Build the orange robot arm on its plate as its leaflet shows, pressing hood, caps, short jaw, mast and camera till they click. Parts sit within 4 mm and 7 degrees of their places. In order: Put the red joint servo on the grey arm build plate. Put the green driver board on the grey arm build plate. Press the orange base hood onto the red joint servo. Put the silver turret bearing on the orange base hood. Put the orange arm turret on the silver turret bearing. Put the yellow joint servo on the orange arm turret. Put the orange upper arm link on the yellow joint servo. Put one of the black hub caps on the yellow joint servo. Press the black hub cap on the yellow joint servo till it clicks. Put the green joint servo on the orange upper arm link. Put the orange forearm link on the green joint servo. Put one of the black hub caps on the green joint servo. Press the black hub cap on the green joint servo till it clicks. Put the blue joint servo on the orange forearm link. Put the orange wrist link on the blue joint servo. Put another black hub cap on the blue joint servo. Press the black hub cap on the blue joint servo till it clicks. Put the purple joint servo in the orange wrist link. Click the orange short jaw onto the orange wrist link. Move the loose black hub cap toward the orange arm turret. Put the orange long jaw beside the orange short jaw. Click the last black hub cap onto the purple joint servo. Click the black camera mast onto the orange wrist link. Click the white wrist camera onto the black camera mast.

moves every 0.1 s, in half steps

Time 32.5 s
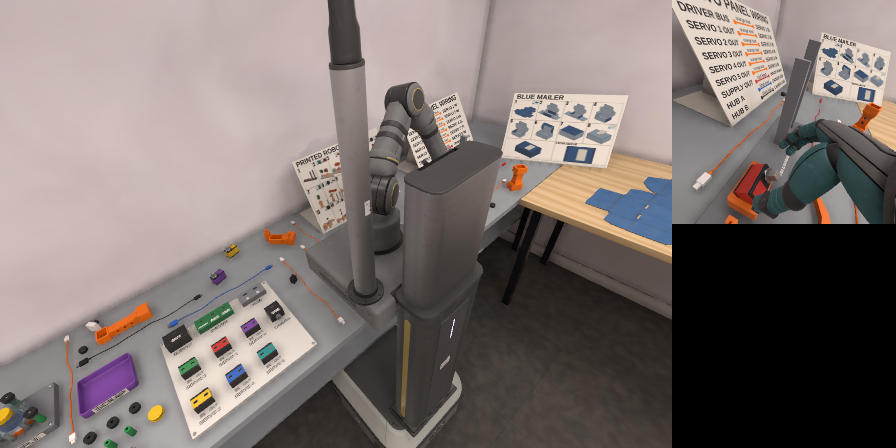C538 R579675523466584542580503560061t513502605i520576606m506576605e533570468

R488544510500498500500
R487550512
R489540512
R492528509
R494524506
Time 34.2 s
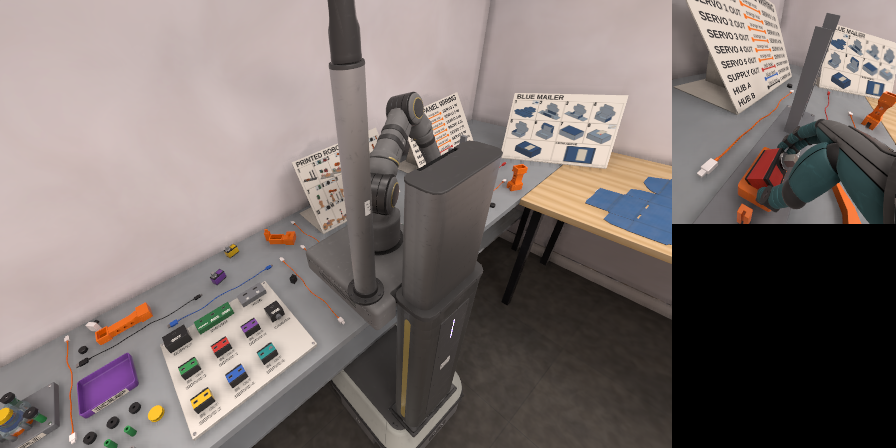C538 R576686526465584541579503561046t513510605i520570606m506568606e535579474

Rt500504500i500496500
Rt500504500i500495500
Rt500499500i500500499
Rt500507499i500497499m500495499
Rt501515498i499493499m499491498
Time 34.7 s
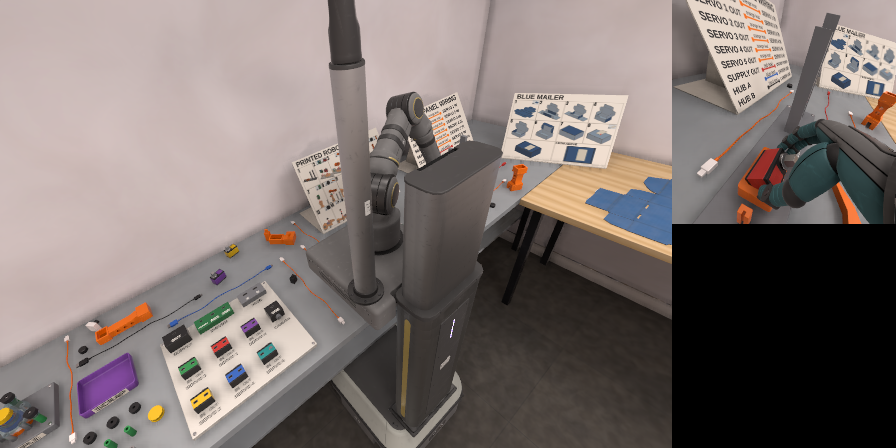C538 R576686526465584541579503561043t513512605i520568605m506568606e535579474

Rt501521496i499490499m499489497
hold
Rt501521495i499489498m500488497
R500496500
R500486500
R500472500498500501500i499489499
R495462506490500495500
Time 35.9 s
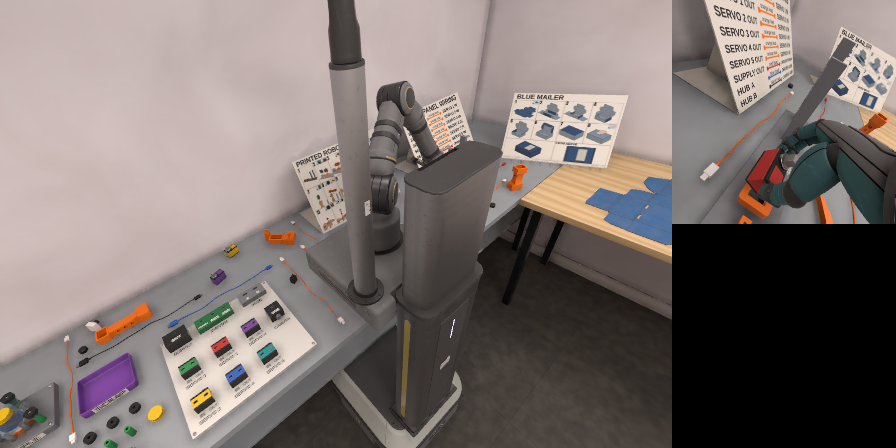C538 R574677528473593525579507561040t513514604i519566605m506566605e527569470

R491488519465498473500
R495492516466498473500
R498496513468498472500
R499502509468498472500e486514517
R499510503468498470500e482520522
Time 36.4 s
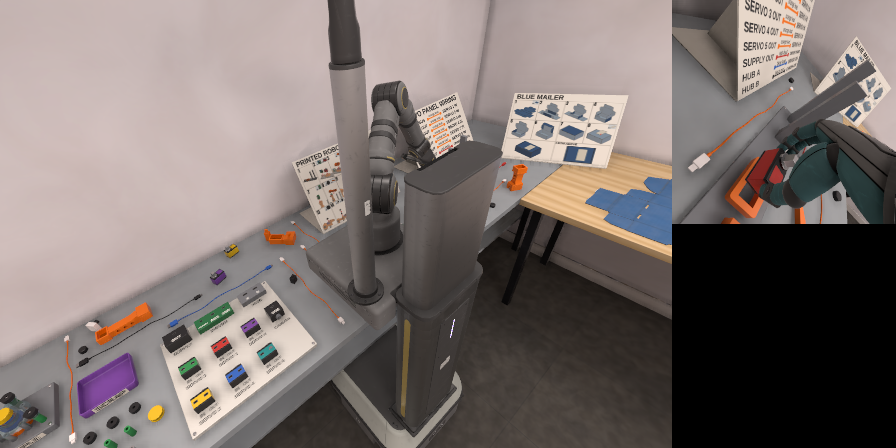C538 R574675530496600496580506560040t513514604i519566605m506566605e523570471

R497516499470498470500
R496520495472498471500
R494522494475498472500
R494518494484500482500
R497508497493500490500
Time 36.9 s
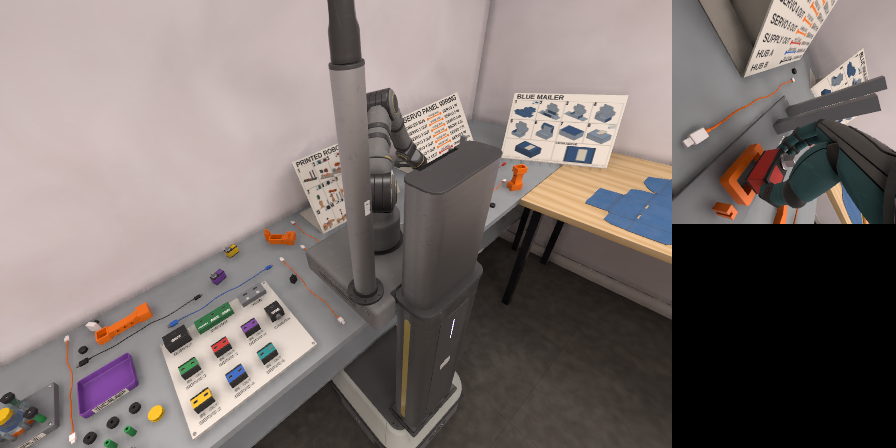C538 R574679529516596475580502560040t513514604i519566605m506566605e518576478

hold
hold
hold
R500500500
R499504498503500503500
R499506498504502505500
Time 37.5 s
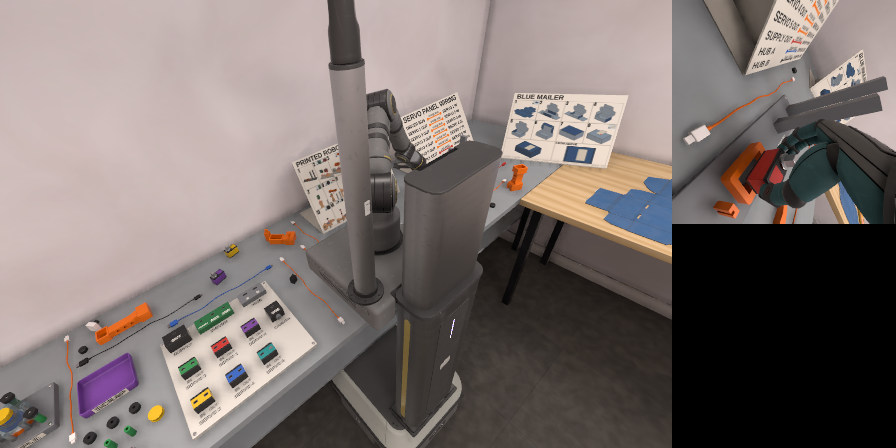C538 R574680529517595475580501560040t513514604i519566605m506566605e517576478

R499508496506502505500
R499506498505502503500
hold
R498502501
R498502501
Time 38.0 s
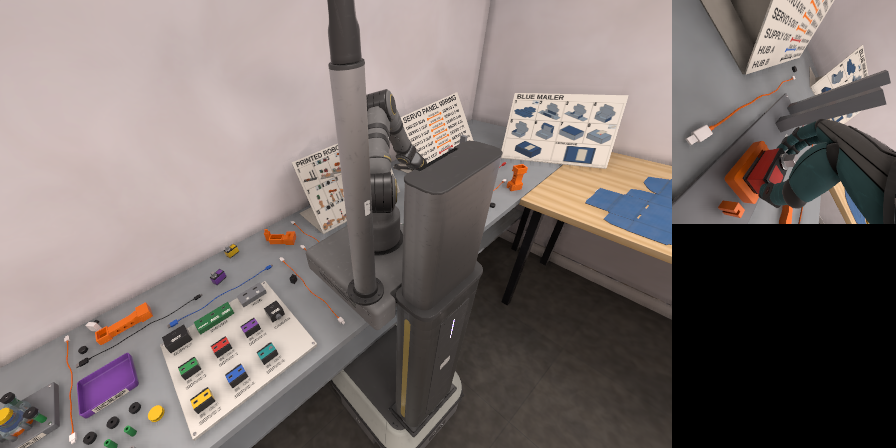C538 R574681528515596478581501559040t513514604i519566605m506566605e517576478

R498504501
R500504500
R500506500
R500506500
R500508500
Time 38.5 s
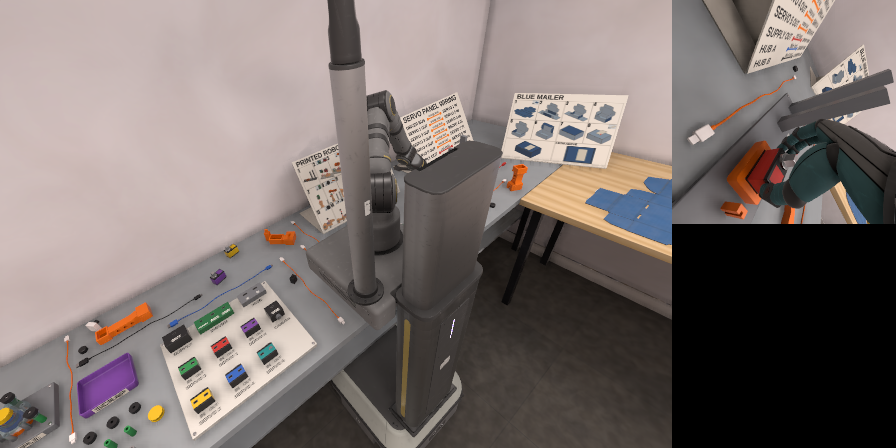C538 R574682528515596478581501559040t513514604i519566605m506566605e517577479

R497510499
R497512499
R497512499
R499512498
R499512498
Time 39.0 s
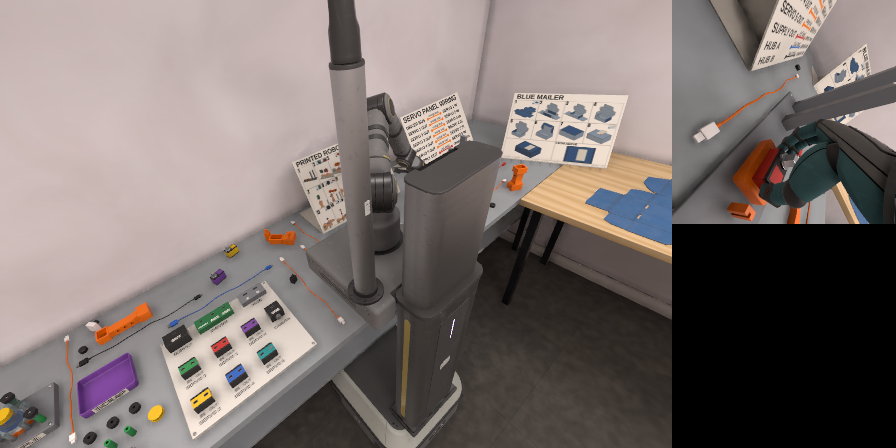C538 R574685528515596478581501559040t513514604i519566605m506566605e516579480

R497510499
R498508501
hold
hold
R500498500
hold
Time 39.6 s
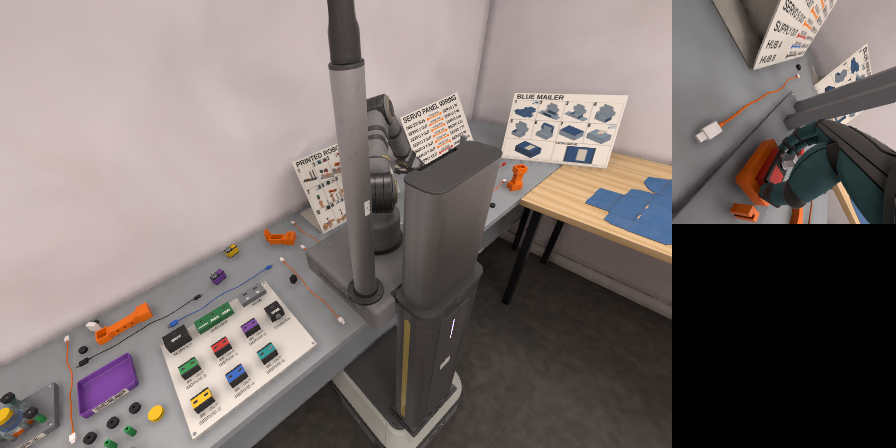C538 R574686528515596478581501559040t513514604i519566605m506566605e516580481

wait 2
R497500499
hold
Rt501512498i500494499m499494499
Rt500501500i500499500m500499500
Rt500499500i500501500m500501500
Rt500498500i500501500m500501500
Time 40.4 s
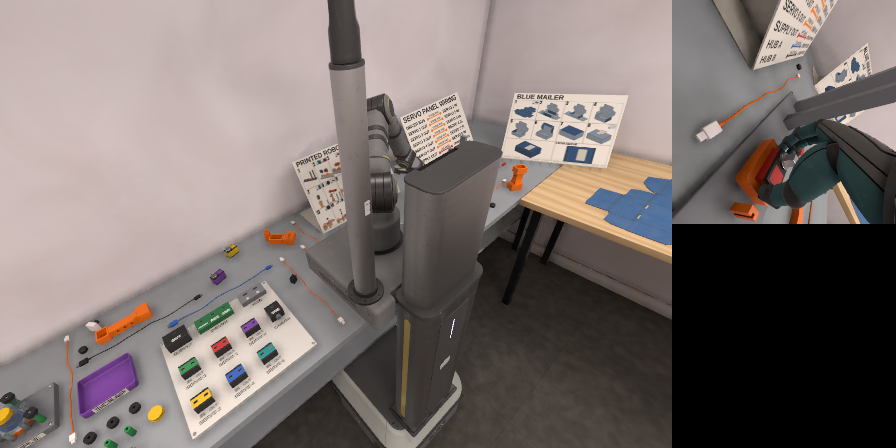C538 R574686528515596478581501559043t513512604i520568605m506568606e516580481

Rt500498500i500502500m500501500
Rt500497500i500502500m500502500
Rt500492500i500508500m500508500
Ri500509500
Ri500509500m500504500
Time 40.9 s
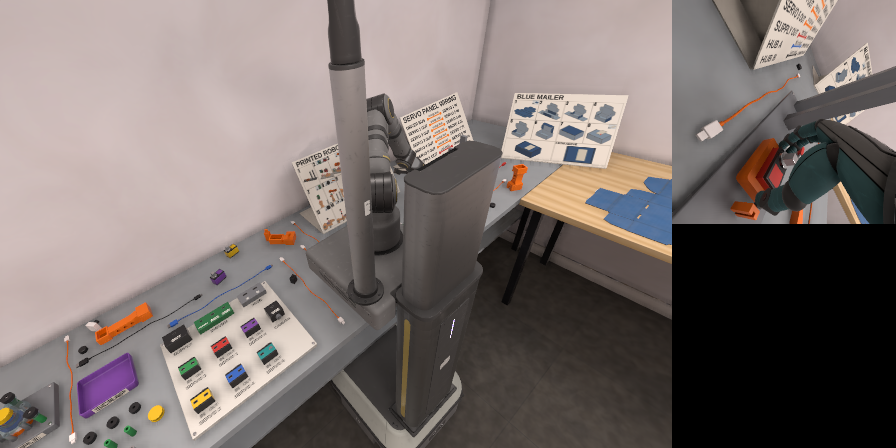C538 R574686528515596478581501559058t513505605i520576606m506576606e516580481

Ri500502500
R499492503i500497500m500499500
R497478505
R495464506
R495458506
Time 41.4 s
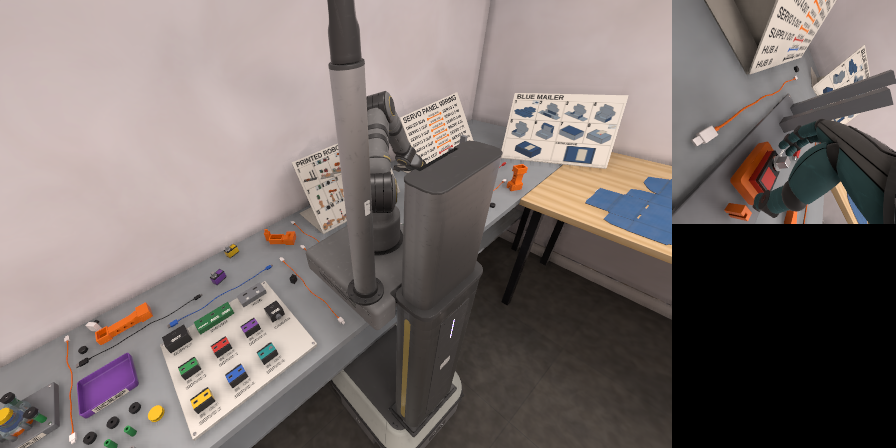C538 R573682529515596478581501559058t513504604i520575605m506575606e516578479

R495462506
hold
hold
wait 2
Rt500499500i500502500m500496499
Rt500495500i498506500m499484493
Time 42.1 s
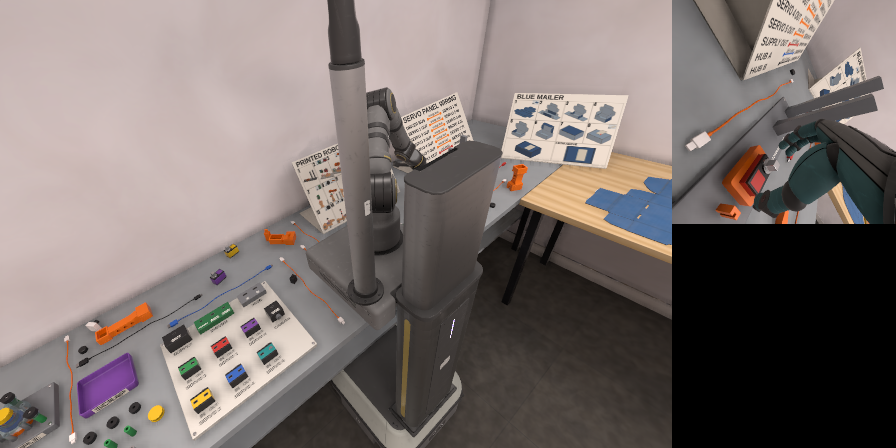C538 R573678529515596478581501559058t513504604i520575606m506574605e517575477

Rt500489500i495511500m499466476
Rt500487499i495512499m500467463
Ri495508498m501480469
hold
Rm500498494
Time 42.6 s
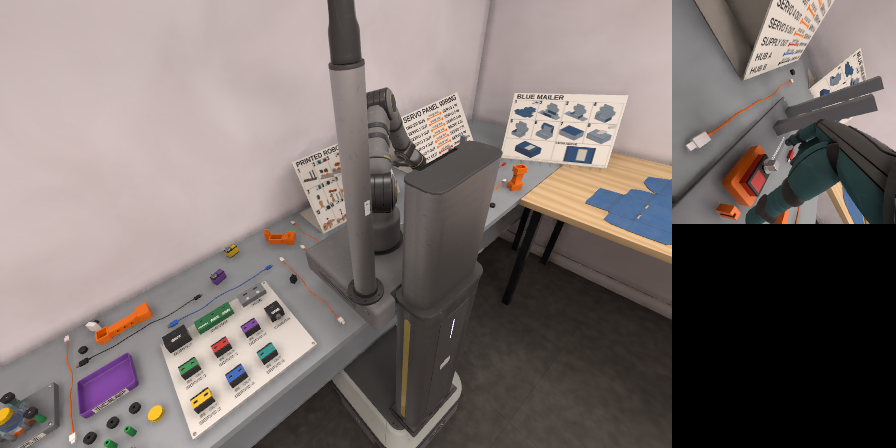C538 R573678529515596478581501559059t513491604i514588604m505537569e517575477

Rm500499495
R495496497498500501500t500501501i500498501
R471486480488500495500t500507501i500492501
R440474456474502489500t500511501i500488501
R417482434466502483500t500512501i500488500
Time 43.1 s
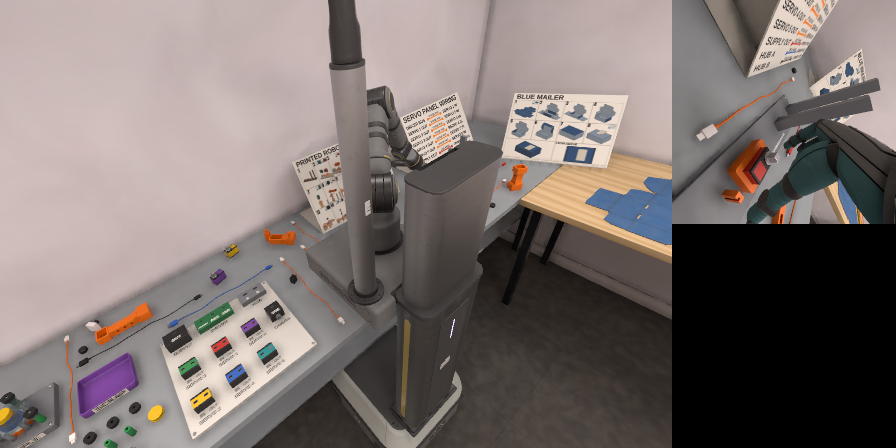C538 R569676526517594472581503559050t513495604i513579606m505536563e514572476

R409498421463502482500t500509500i500497499
R407518416465502482500t500506499i500497500e451496496
R407528416467502483500t500501499i500499500
R405530416473502481500t500499500i500492500m500500499
R405528416478502482500t500499500i500499500m500501500
